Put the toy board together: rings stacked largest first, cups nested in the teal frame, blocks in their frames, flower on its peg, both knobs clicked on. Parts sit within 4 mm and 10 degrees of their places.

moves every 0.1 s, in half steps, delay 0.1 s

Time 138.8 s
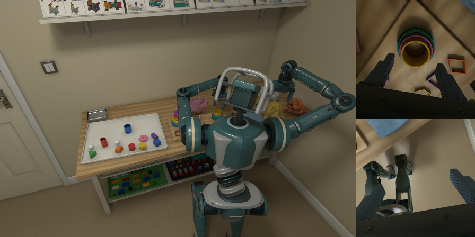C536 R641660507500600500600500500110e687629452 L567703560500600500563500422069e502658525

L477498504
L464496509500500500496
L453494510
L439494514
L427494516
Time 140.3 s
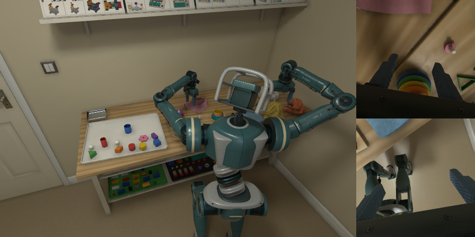C536 R641660507500600500600500500110e687629452 L508699570500600500563500422060e464659511

L408496504
L411498497
L412498490
L411498484e457498460
L410498480
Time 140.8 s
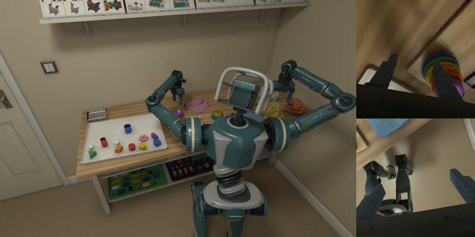C536 R641660507500600500600500500110e687629452 L487698569500600500563500422060e453660502

L410498475
L412498470
L418496464
L421496458
L423498454
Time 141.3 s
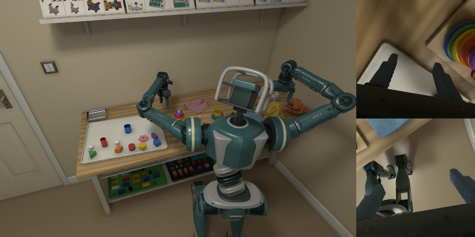C536 R641660507500600500600500500110e687628452 L464697561500600501563500422060e443662489

L422498452
L422498452
L422498452
L422500452
L423500454
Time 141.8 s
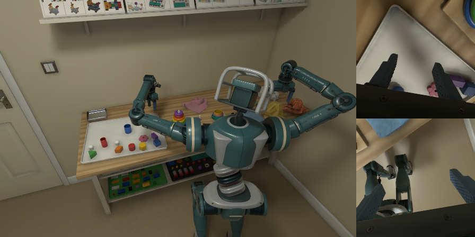C536 R641660507500600500600500500110e687628452 L443697548500600501563500422060e435665475

L423498454
L421496453
L420494451
L420496451
L421500453
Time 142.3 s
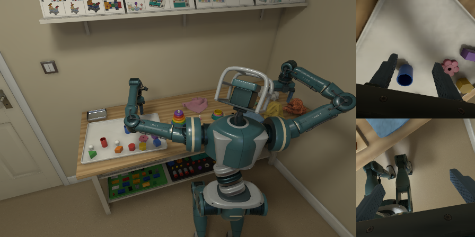C536 R641660507500600500600500500110e687628452 L422696535500600501563500422060e432667464

L424506456
L433516460
L451530470
L469540481
L486538492
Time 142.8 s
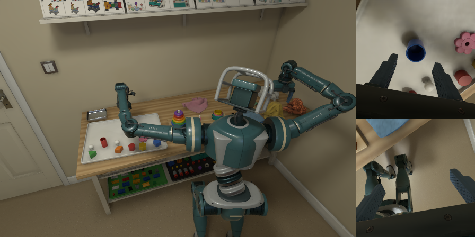C536 R641660507500600500600500500110e687628452 L405700524500600500563500422060e431669457

L498530497
L502516499
hold
hold
L502508499
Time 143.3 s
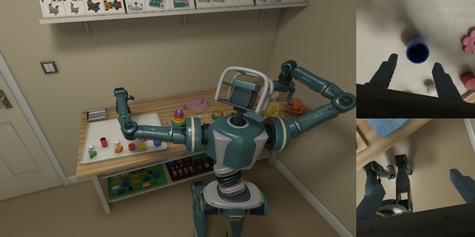C536 R641660507500600500600500500110e687628452 L404706524500600500563500422060e431670456

L504516500
L503526498
L503532498
L503534498
L504532500
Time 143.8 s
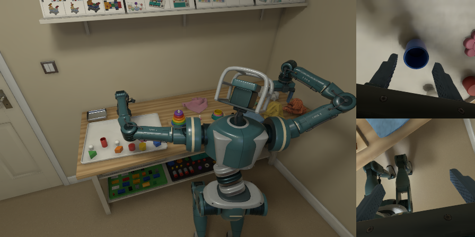C536 R641660507500600500600500500110e687628452 L405712523500600500563500422060e430671454

L503528501
L500522500
L499516498
L499512498
L500508500
